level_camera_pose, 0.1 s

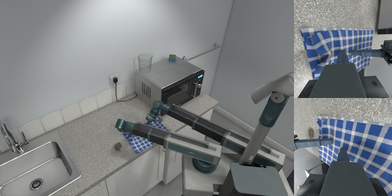R -11 1174 1060, -42 83 -36, 66 55 51, 0. L -71 1167 1038, 43 80 41, 64 -59 48, 0. Camera 2107, 0 62 78, 100 0 0
R497794515458583464566555551000 L482792509543580541564441548000

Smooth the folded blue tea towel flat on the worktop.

R497795515461585466567552552000 L482792509543580541564440548000
